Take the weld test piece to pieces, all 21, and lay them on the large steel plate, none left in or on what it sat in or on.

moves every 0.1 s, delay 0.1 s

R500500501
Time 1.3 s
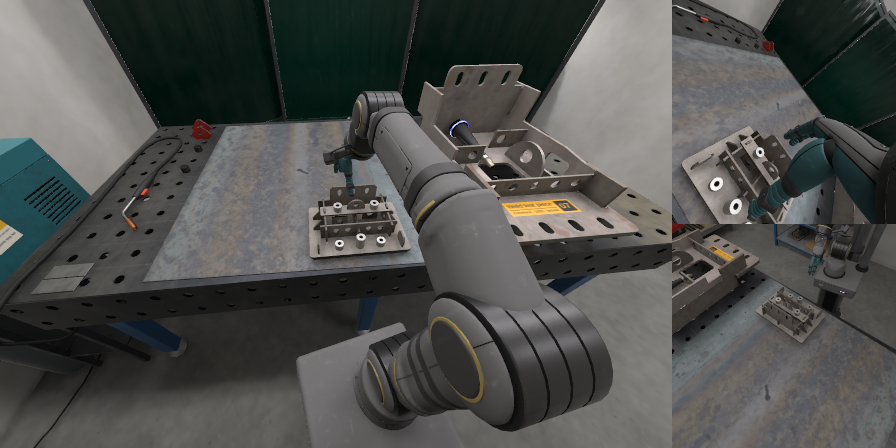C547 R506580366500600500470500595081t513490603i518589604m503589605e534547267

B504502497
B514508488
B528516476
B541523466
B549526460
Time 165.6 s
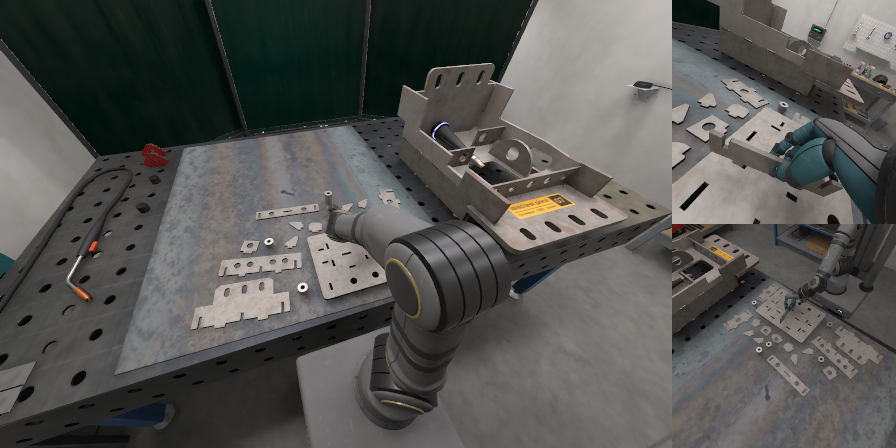C547 R523636369488592537595500530001t512530604i523541605m503546605e527547282

Rt505520492i494489494m501492496
R494498502500499501500
R483497504499495502500
R465496508498489504500
R446497512497482506500
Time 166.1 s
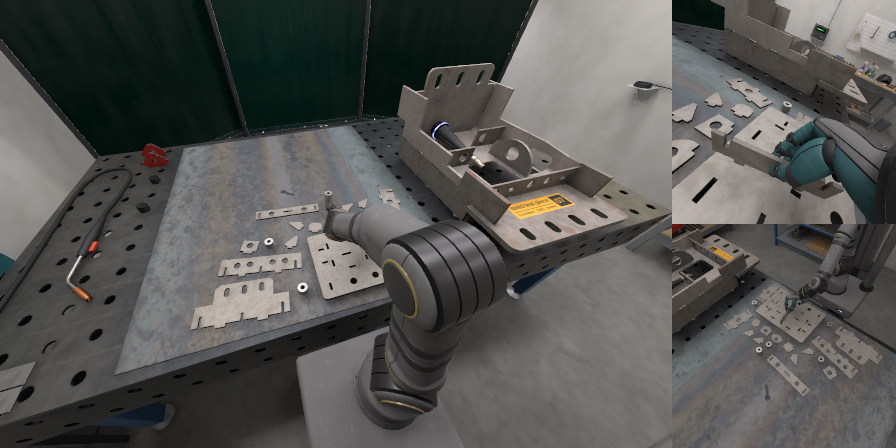C547 R518635370484592535594503535001t512530604i520542605m503546605e525547283

R431498516496476508500
R425499519495471509500t506520492
R424498520494469510500
R424498521492467510500
R422498521491466509500
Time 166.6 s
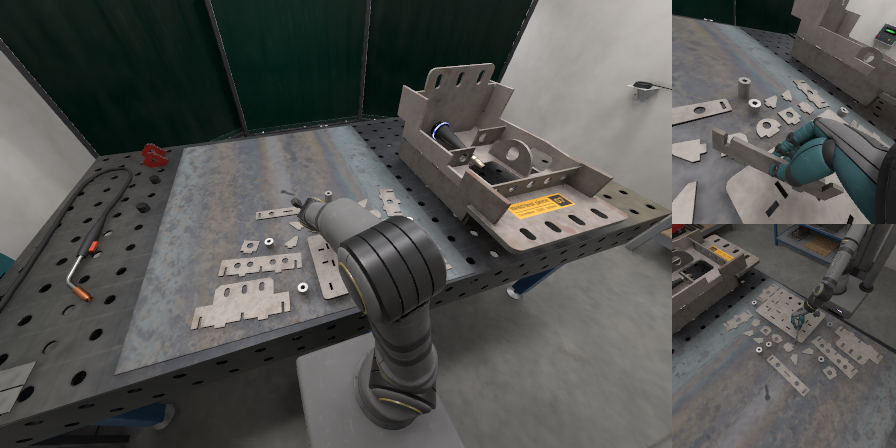C547 R484635377462591515570518569001t513531604i520543605m504546605e513550287

R421498522491466508500
R420498522490466507500
R420498522489467507500
R422502521489469506500
R426510521490471505500
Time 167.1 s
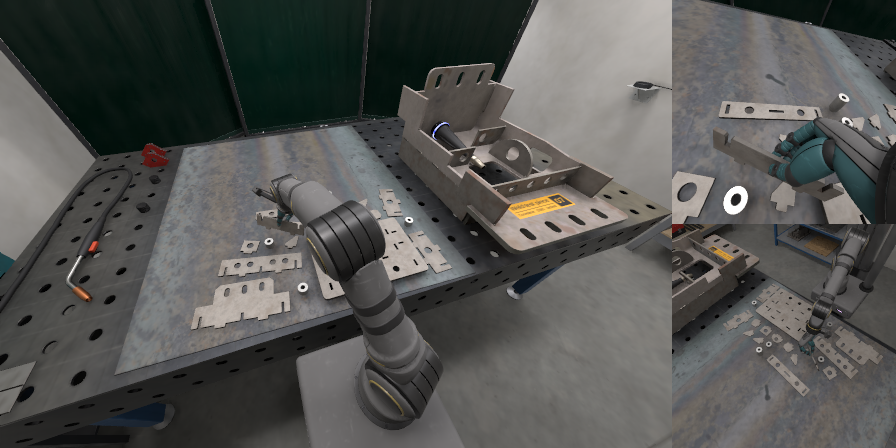C547 R452635384455587482530534589001t513531604i520543605m504545605e505558302

R439519518492476503500
R462528512494484502500t506520491i496487494
R482529509497491502500
R495526511
R499519512t503511497i499492497m500497499
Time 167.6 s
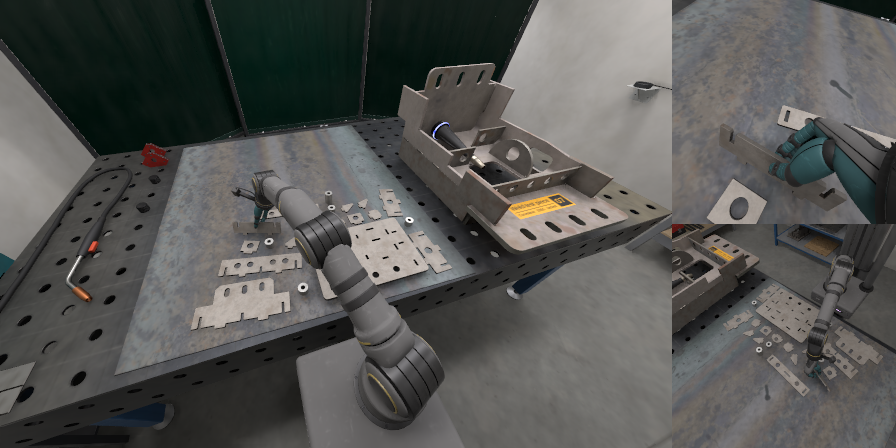C547 R431646390461583460503544590000t514532604i517545606m504545605e496580320

R500512506t499500500i502497499m500501500
R500506499t498498500i502498499m500502500
Rt498498500i501498499m500503500
Rt498498500i500499499m500503500
Rt499498500i500500499m500503500
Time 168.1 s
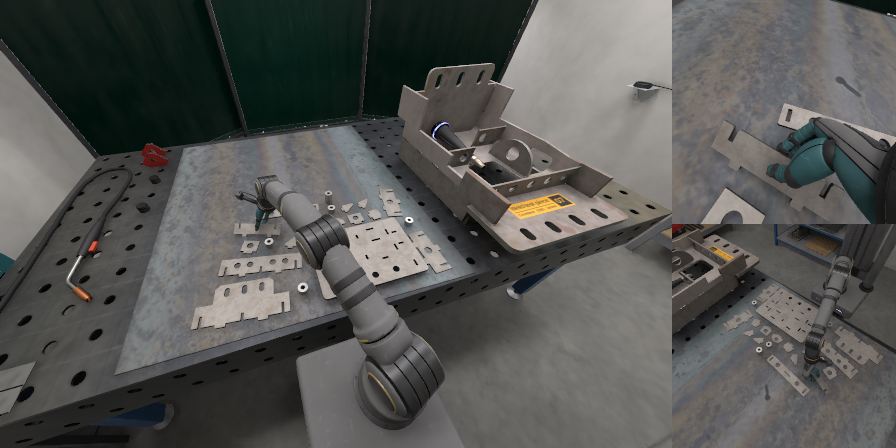C547 R431650392460583460503544590007t514528604i519548606m503547605e495585322

Rt498494500i500506499m500507500
Ri500507499
Rt499497500i499507499
Rt500501500
Ri498501499
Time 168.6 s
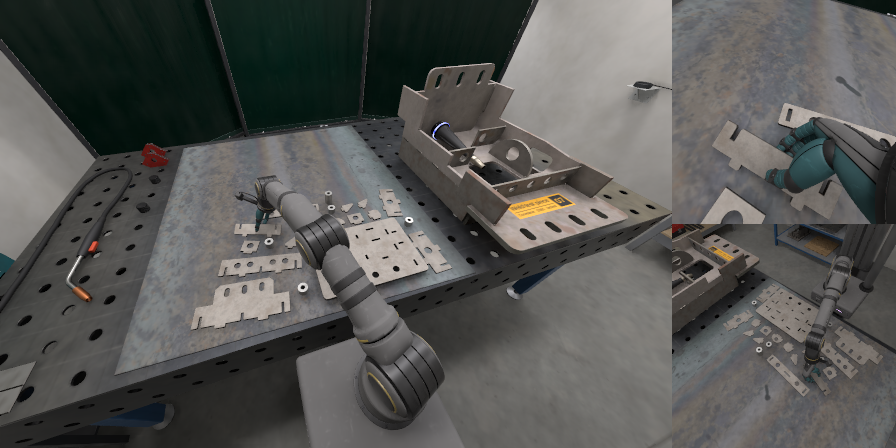C547 R431650391460583460503544590020t513523605i519557605m503554605e495585322

hold
R501499501i498498500
R501499509503500500500i499497500
R501497518507500500500i500496500
R501491521510500500500i500496500
